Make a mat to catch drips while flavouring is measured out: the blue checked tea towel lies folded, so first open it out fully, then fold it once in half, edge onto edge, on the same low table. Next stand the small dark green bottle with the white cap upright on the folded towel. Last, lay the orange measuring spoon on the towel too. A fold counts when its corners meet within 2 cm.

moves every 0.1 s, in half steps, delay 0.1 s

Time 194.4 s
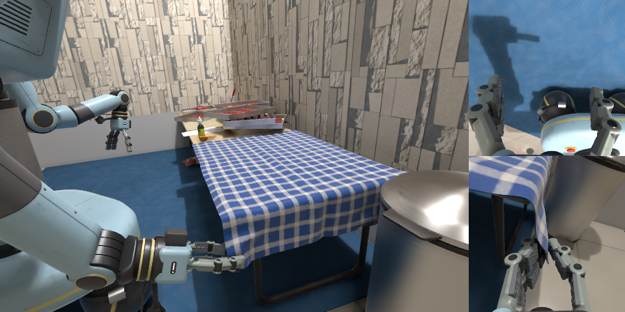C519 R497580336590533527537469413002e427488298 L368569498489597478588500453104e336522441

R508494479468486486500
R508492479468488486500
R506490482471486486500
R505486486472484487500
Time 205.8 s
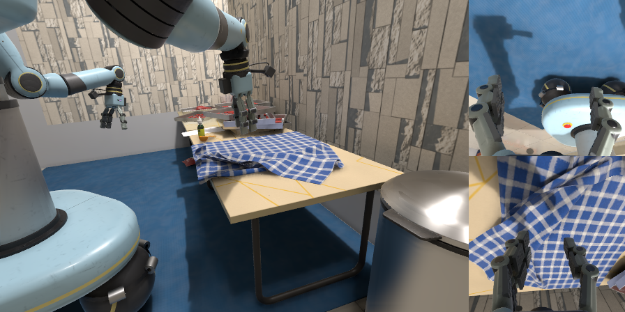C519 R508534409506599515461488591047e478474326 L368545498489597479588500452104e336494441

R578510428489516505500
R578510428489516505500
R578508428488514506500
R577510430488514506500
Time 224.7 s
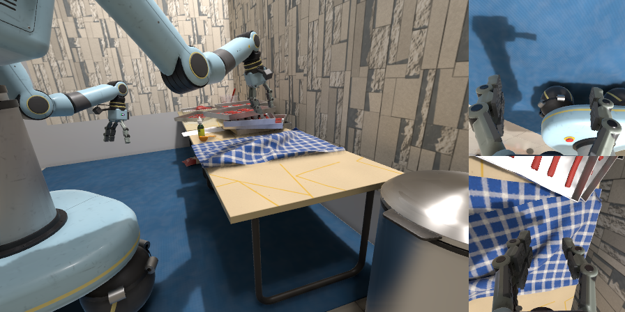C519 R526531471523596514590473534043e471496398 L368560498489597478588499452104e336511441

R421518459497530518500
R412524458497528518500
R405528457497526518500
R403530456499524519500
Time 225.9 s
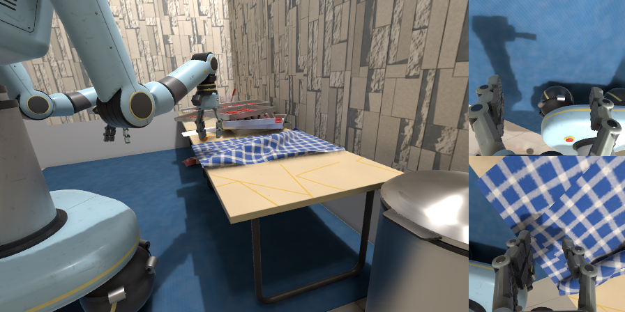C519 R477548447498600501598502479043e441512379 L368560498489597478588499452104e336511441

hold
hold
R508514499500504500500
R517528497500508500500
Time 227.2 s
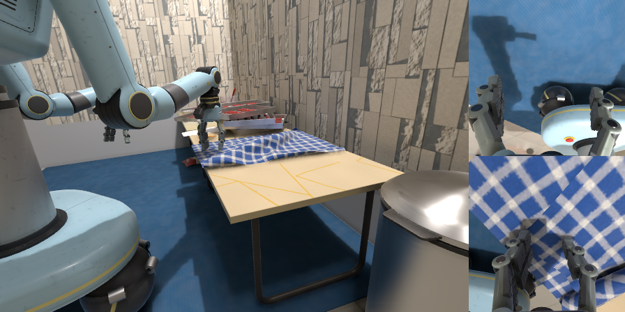C519 R478557447498600501597502475043e442512377 L368560498489597478588499452104e336511441

R498516499
hold
hold
hold
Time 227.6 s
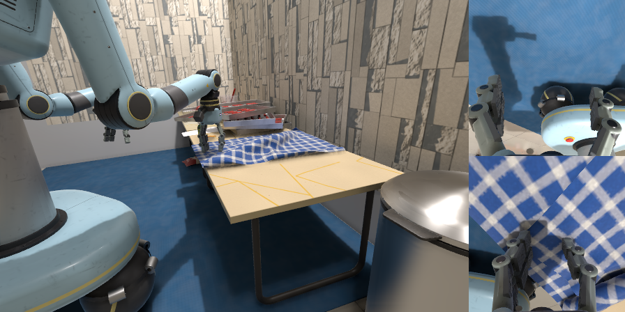C519 R478560446498600501597502475043e442512377 L368560498489597479588499452104e336511441

R500506500
R503506500
R504506498500500500493
R507504498
R507504498499500502490
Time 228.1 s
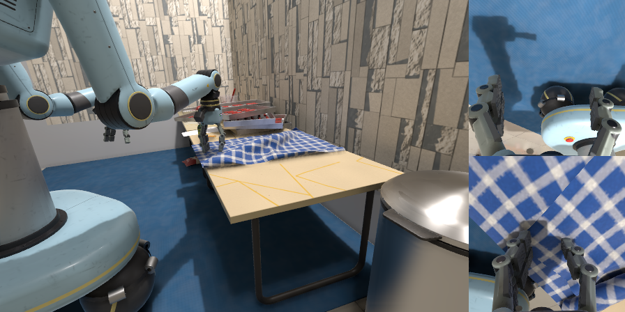C519 R479560446498600501597502475042e442512377 L368560498489597478588499452104e336511441

R507506498500500503494
R507506498502500501490
R508506496
R507506498500500500492
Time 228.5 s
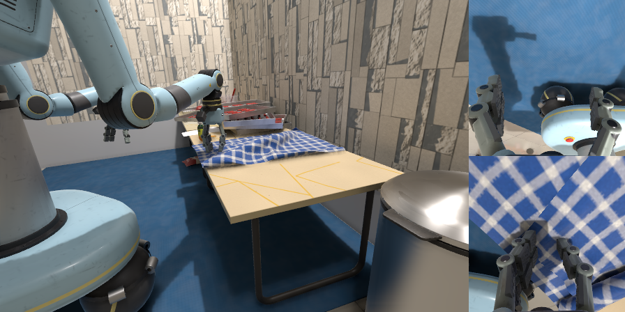C519 R480560446498600501597502475029e444512376 L368560498489597478588499452104e336511441

R507506498
R505506496499500502493
R507506498
R507506498500500500496
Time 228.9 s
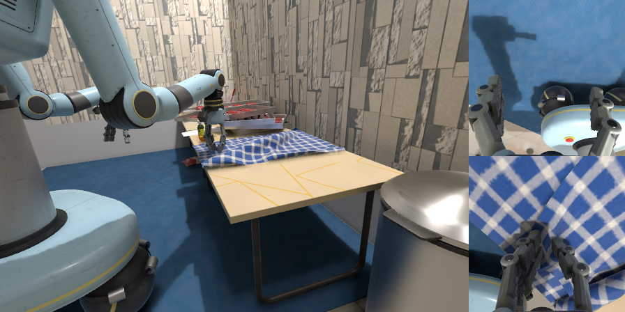C519 R482560446498600501597502475012e445512376 L368560498489597478588499452104e336511441

R508506496
R508506496
hold
hold
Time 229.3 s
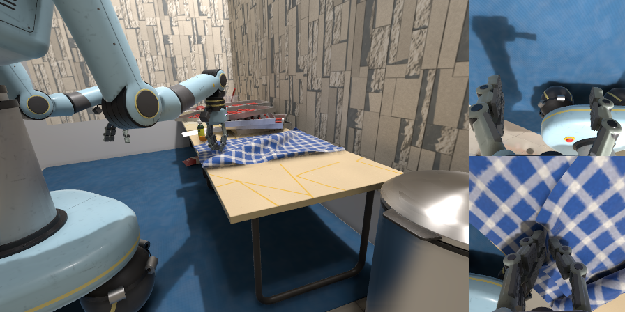C519 R483560445498600501597502475006e446512375 L368560498489597478588499452104e336511441

hold
R501506498500500500495
hold
hold
hold
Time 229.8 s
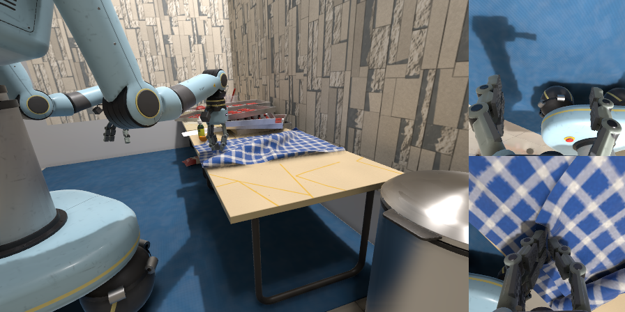C519 R483560445498600501597503475003e447512375 L368560498489597478588499452104e336511441

hold
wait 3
R500502500
R500494500
R500480500
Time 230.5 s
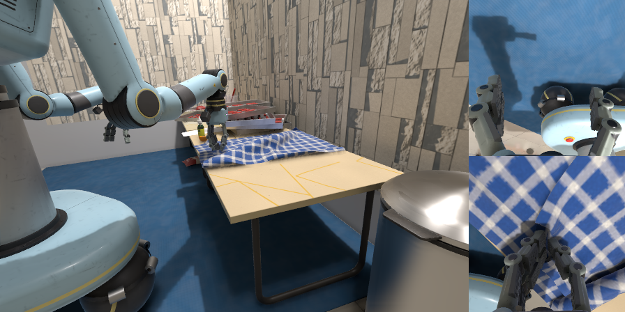C519 R483560445498600501597502475002e447512375 L368560498489597478588499452104e336511441

R500466500
R500466500
R500474500
R500484500
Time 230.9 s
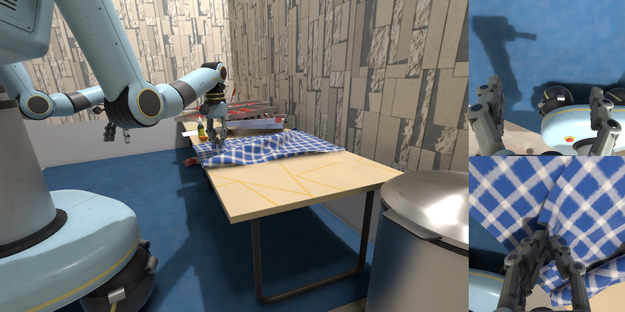C519 R483554445498600501597502475002e447511376 L368560498489597478588499452104e336511441

hold
hold
hold
hold
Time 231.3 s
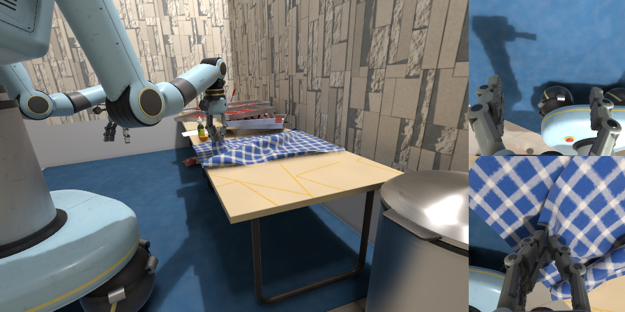C519 R483552445498600501597502475002e448511376 L368560498489597478588499452104e336511441

hold
R500494503500502500500
R503482510503504500500
R505464516507504498500
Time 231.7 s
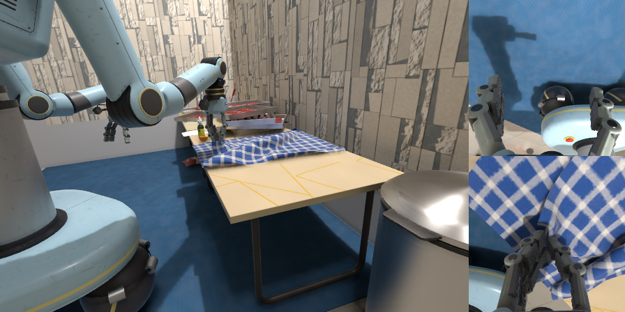C519 R484550446498600501596502474002e448511376 L368560498489597478588500452104e336511441

R508452523511506495500
R505448531512508497500
R501450536511510498500
R494456542510512497500
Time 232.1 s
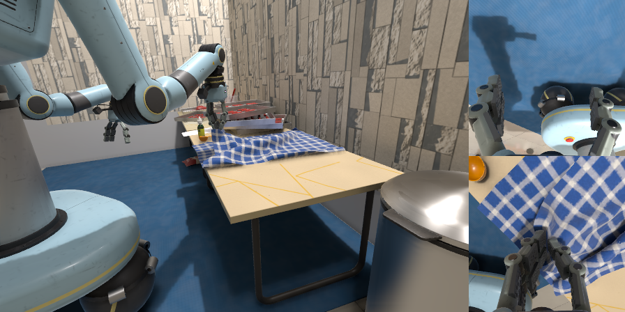C519 R485540451500600509595502469002e449510379 L368560498489597478588500452104e336511441

R484468548508514496500
R474488543503514500500
R468506536496512502500
R464526526489510505500
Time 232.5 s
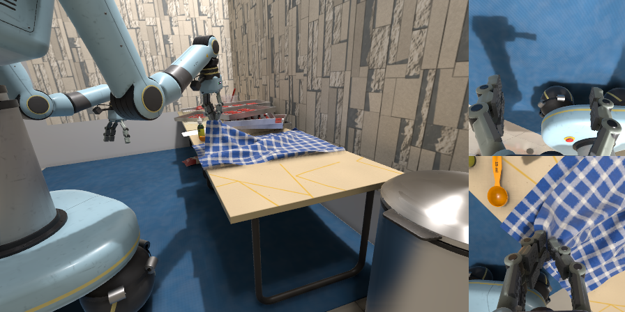C519 R481535460502599512592503460002e445509388 L368560498489597479588500452104e336511441

R463540517485510507500
R466548510487508508500
R474546505491506506500
R482546501
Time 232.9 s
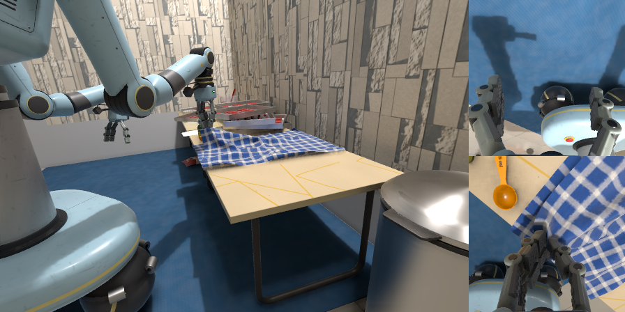C519 R473543464498600502589503454002e438508395 L368560498489597479588500452104e336511441

R488546499
R492544497500502500500
R494540498
R496532499
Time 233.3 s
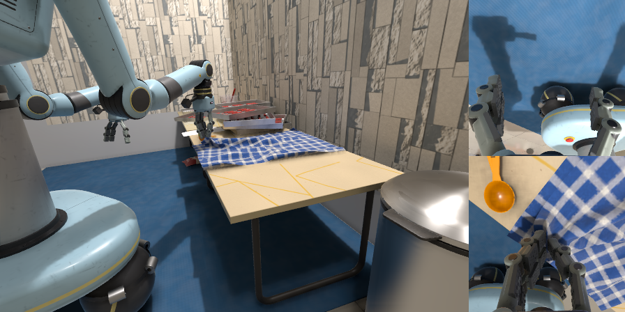C519 R471552463498600501588502453002e435508394 L368560498489597478588499452104e336511441

R497522498
R498510499
hold
hold
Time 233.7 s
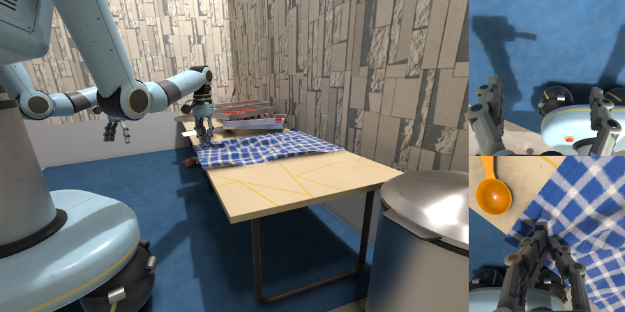C519 R471556463498600501588502453002e435509393 L368560498489597478588499452104e336511441

hold
R497496500
R495492504
R491486508
R489484512
R486488512
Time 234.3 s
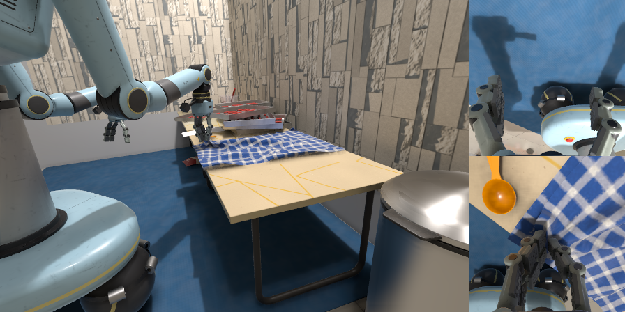C519 R470555464498600501588502453002e434508394 L368560498489597478588499452104e336511441

R483494513
R483500513
R482502511
R485504511
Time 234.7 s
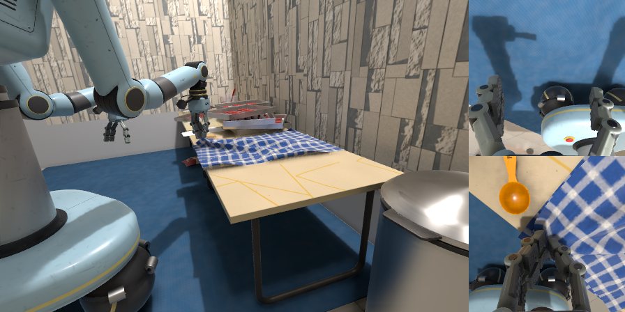C519 R466552467498600501588502453002e431507397 L368560498489597478588500452104e336511441

R490504507500502500500
R495502504
hold
hold
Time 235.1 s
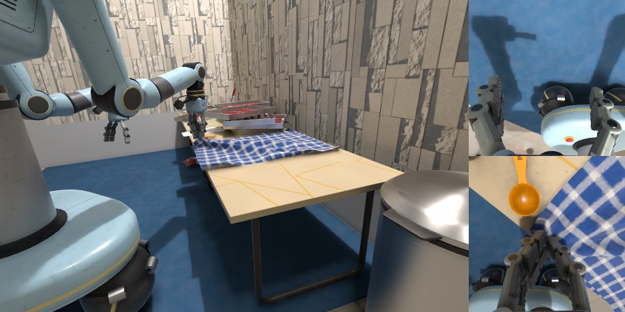C519 R464552468498600501588502452002e429507398 L368560498489597478588499452104e336511441

hold
R499508494
R500516490502500501500
R503522485
R505524484
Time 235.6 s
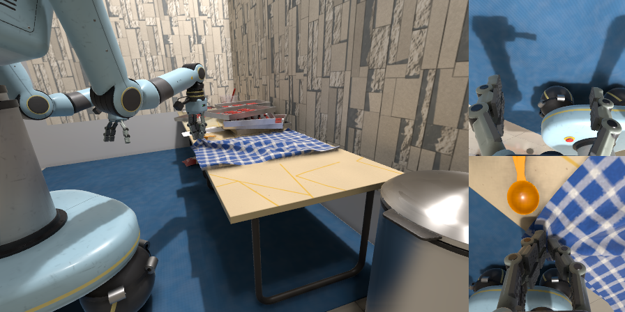C519 R464553468498600501588502452002e429507397 L368560498489597478588499452104e336511441

R503524485
R502522491500500503500
R501518496
R498514499500500500513
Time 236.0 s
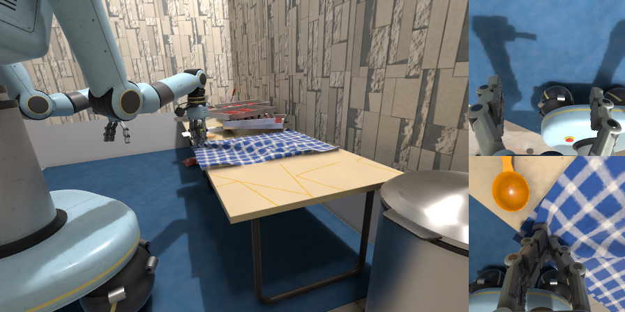C519 R464558465497600502588504452002e430508393 L368560498489597478588499452104e336511441

R496508502
R495504504500500500518
R492502504
R492502504500500500508
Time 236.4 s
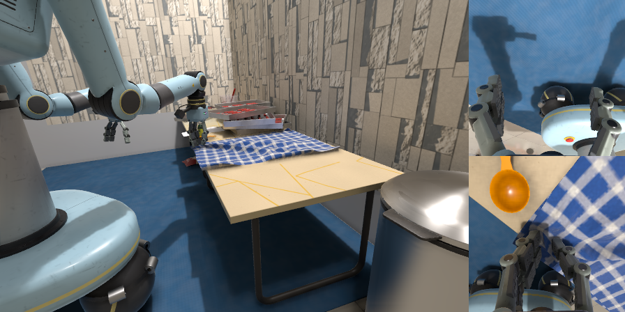C519 R464560465496600502588504452022e430508394 L368560498489597479588499452104e336511441

R492502504
R492502504
R492502504
R492502504
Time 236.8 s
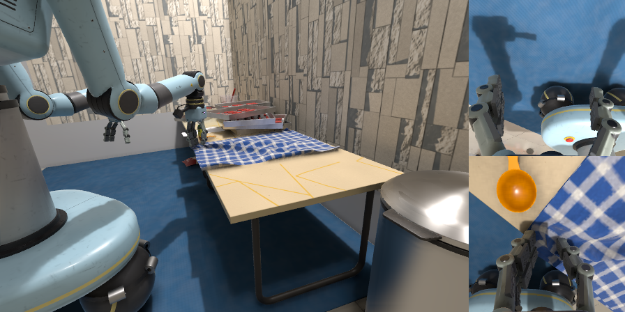C519 R462559466496600502588504452031e428508394 L368560498489597478588499452104e336511441

R495500504
R497494500
R505484496
R512474494
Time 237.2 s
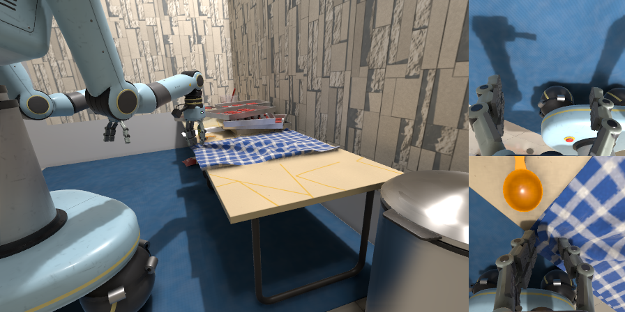C519 R461559466496600502588504452031e427508395 L368560498489597478588499452104e336511441

R519466491
R522462487
R522464487
R520470490
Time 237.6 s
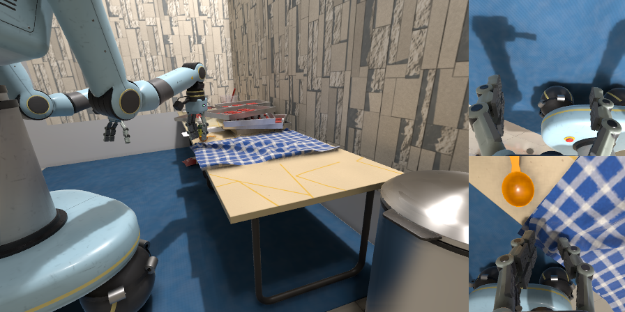C519 R465552464496600502588504452031e429508394 L368560498489597478588499452104e336511441

R512482494
hold
hold
hold
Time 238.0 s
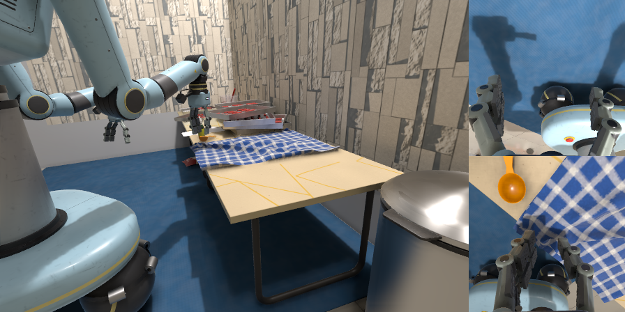C519 R467547463496600502588504452031e432508394 L368560498489597478588499452104e336511441

R510500493501496498508
R526496485501490498516
R547490473501484498500
R564484463502478497514
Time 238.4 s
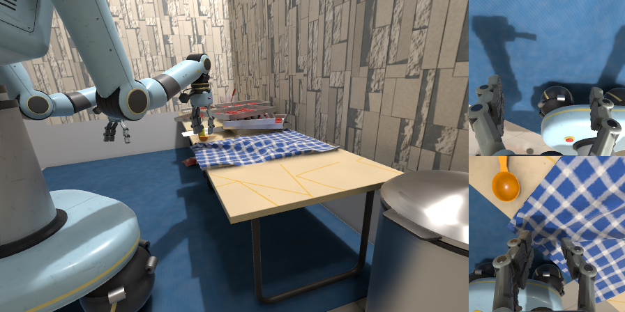C519 R471546461497600502590504457046e434509393 L368560498489597478588499452104e336511441

R576482457504474495500
R580484455502472494510
R582484453502470494500
R582486453501470496510
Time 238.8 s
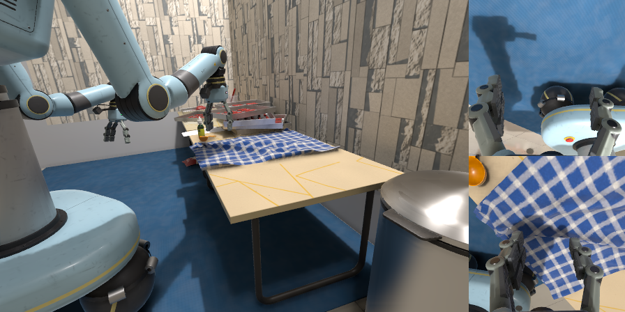C519 R487542452500600504597501475063e449509384 L368560498489597478588499452104e336511441

R583494454500470497500
R585500456498470499510
R585506456497468500500
R585508456496468499507
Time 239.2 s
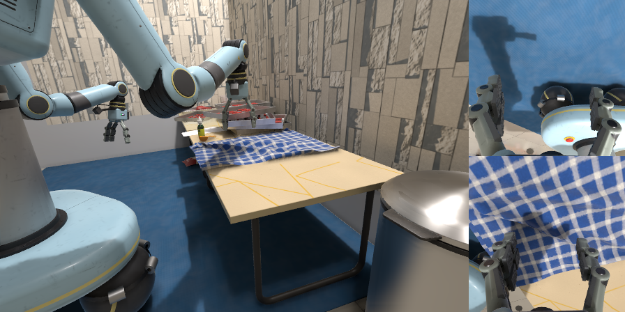C519 R503541444500600504600500494076e467505374 L368560498489597478588499452104e336511441

R581508458497470498500
R574506460497472498500
R557506470497478498500
R539506481498486499500
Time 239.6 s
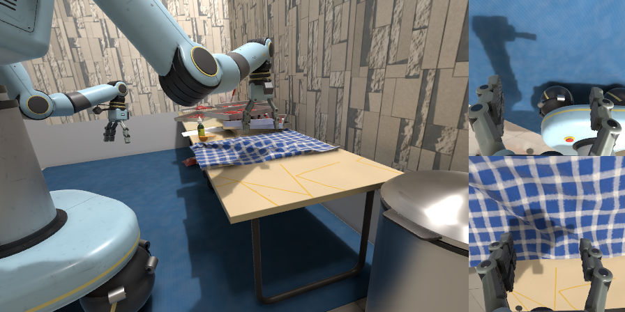C519 R522542434500600500598500519083e480499367 L368560498489597478588499452104e336511441

R517504490
R505502496
hold
hold
R503518485500496500500
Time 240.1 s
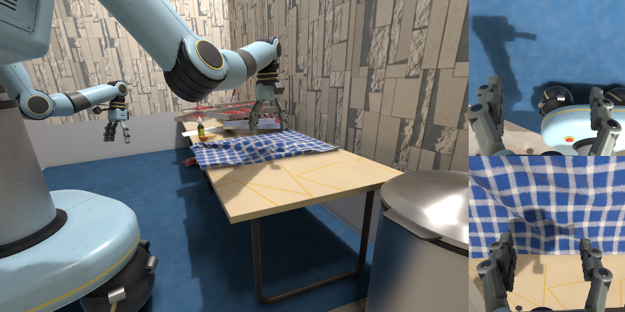C519 R525542432500600500597500523083e483497365 L368560498489597478588499452104e336511441

R508536469500494500500
R511554458499494502500
R511564461499494502500
R507562473500496500500
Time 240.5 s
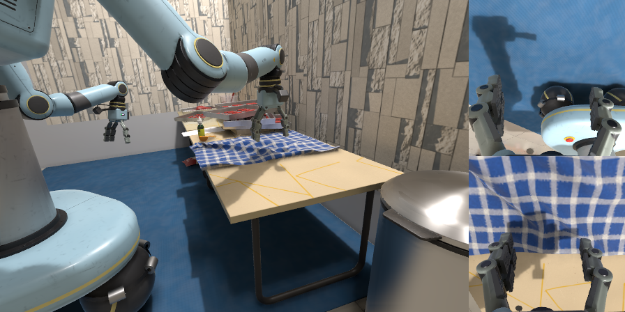C519 R527549427500600500596500527083e483497361 L368560498489597478588499452104e336511441

R504550488
R501534498
R500522500
R503510492
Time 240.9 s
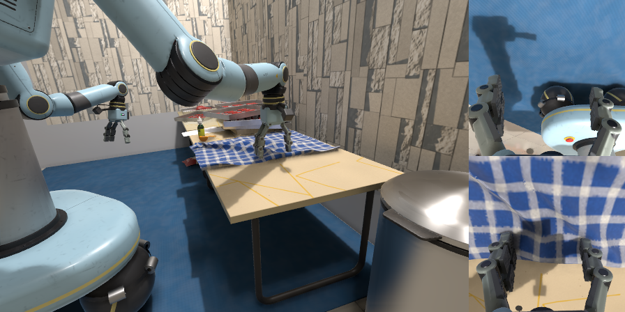C519 R528559423499600499596501528083e481498360 L368560498489597478588499452104e336511441

R507506480
R510504470
R512504464
R515504459
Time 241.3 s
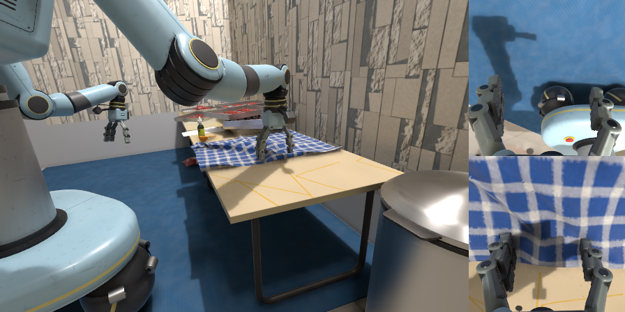C519 R529560420500600500596500528083e482497357 L368560498489597478588499452104e336511441

R515504459
R514504461
R514504461
R515504459
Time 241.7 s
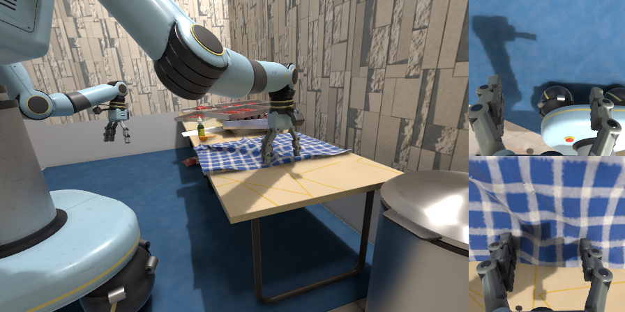C519 R533560412500600500596500528083e485494349 L368560498489597478588499452104e336511441

R515504459
R515504459
R514504461
R512504464
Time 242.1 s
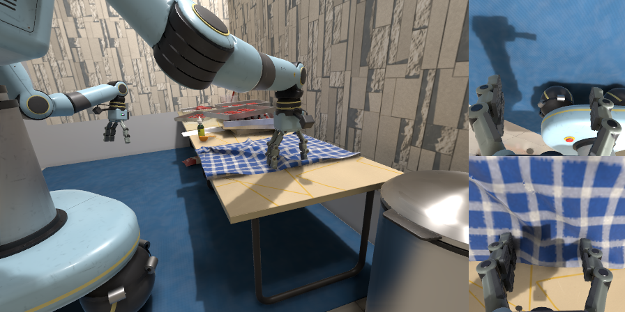C519 R535560404500600500596500528083e487489342 L368560498489597478588499452104e336511441

R511504471
R506500482
R503492492
R500470497
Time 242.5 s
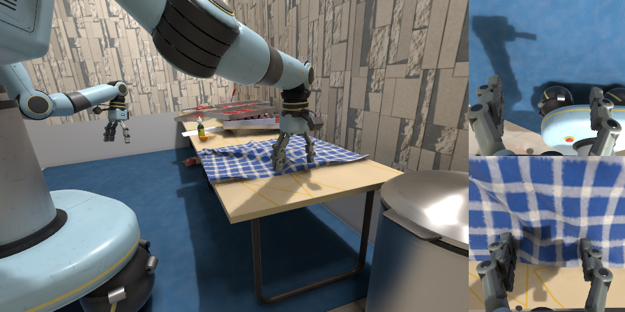C519 R538560398500600500596500528083e489486337 L368560498489597478588499452104e336511441

R500450500
R499448502
R500458500
R500478500
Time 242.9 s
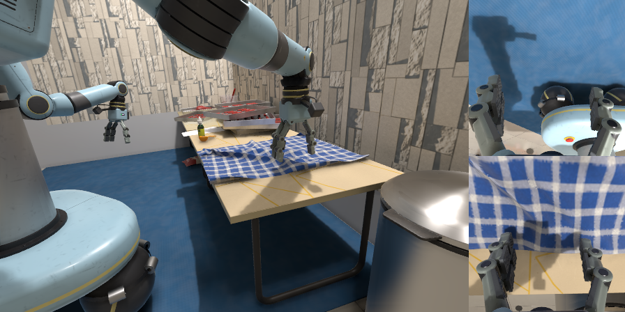C519 R538551397500600500596500528083e493480334 L368560498489597478588499452104e336511441

R500494500
R500502500
hold
R502500501500498500493
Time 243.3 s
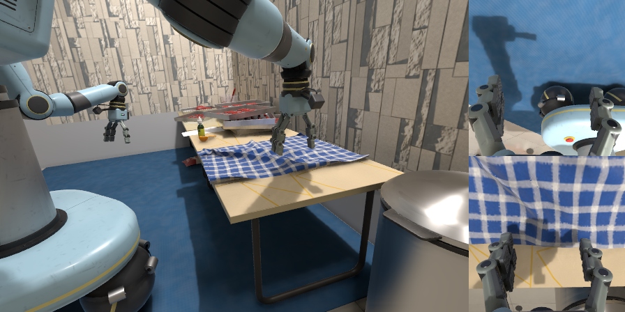C519 R538548397500600500596500528083e494478333 L368560498489597478588500452104e336511441

R505498514501494498500
R511494528504490498488
R519486551506484495500
R525478571508476493491
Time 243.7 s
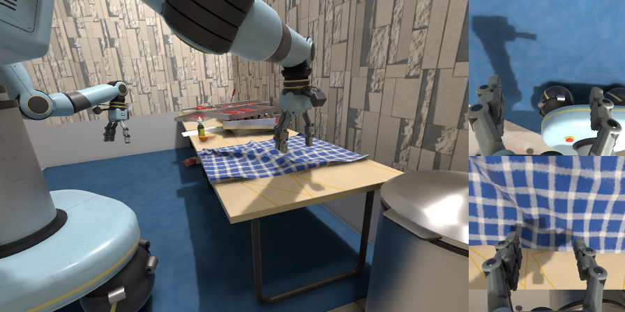C519 R540547401501600501594499533069e494479335 L368560498489597479588500452104e336511441

R530474584509470492500
R534474589510468490492
R532474591511470488500
R531474593511470488494
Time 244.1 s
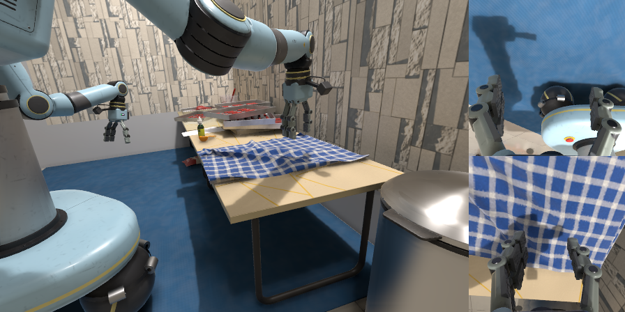C519 R546541419505599509585491553055e494485350 L368560498489597479588500452104e336511441

R533478594511470488500 L500502500
R533482594512472487495
R532486595511474485500
R532490595511476485495
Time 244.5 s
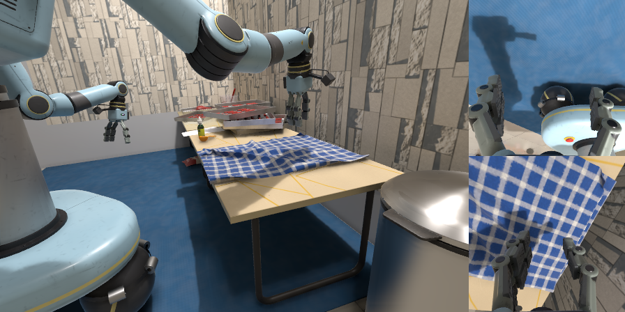C519 R553537439510598518570480568045e494488368 L368560498489597479588500452104e336511441

R532492598512476484500
R532492595512476484500
R531492593512478484500
R527492585511480485500
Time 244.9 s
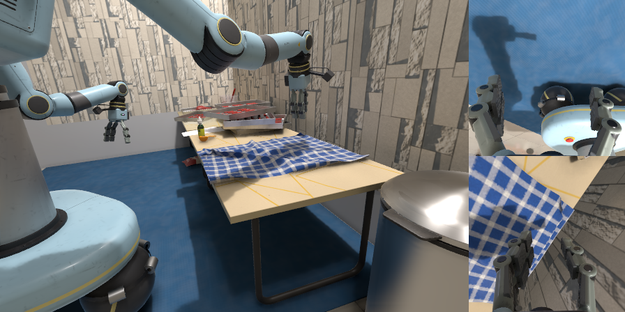C519 R559535459515595528555469578040e493484387 L368560498489597479588500452104e336511441

R521494565508484489500
R514498542506490492497
R509500519
R504502505
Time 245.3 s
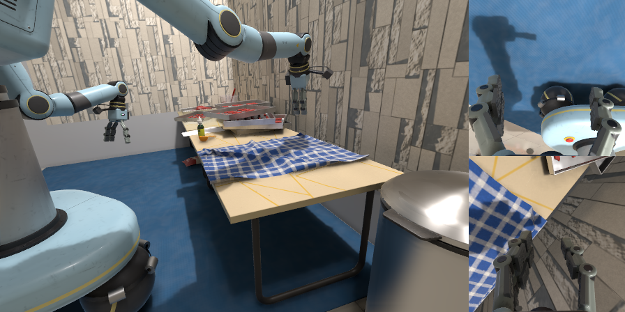C519 R563534472518592534544462581037e493477399 L368560498489597479588500452104e336511441

R500502500501500498500
hold
hold
hold
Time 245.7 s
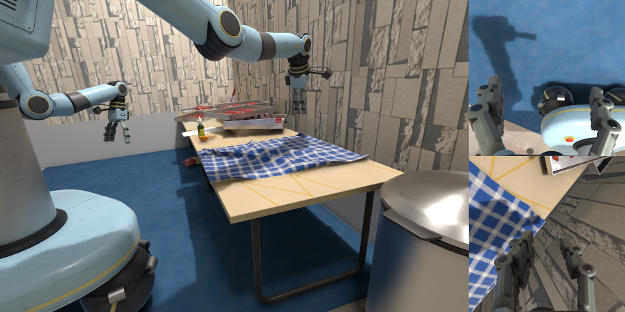C519 R563534472519592534544461581037e493477400 L368560498489597478588499452104e336511441

R501504498 L500504500
R501516498e502512501 L500514497e501512498
R500536497499500502500e503534500 L498532496499500502500e501530498
R498554499e504554498 L498550496e501544498
R500556500e504560495 L498554499e500548500
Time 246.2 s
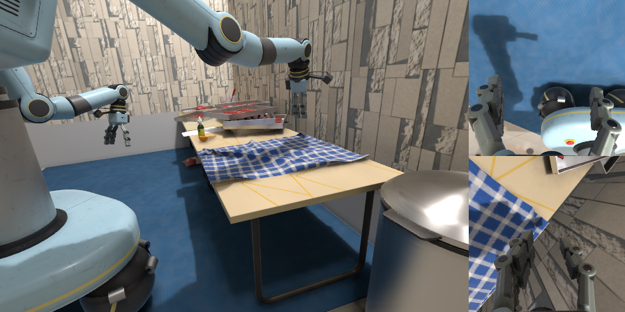C519 R563537471518592534544461581037e493480399 L368563498488597478588500452104e336513441

R501550498e504558495 L500550500e500546500
R501540498e505556494 L500544503e500546500
R502526501e509554492 L502530504501500498500e500546503
R502506504501500498500e508536493 L502510504e500532503
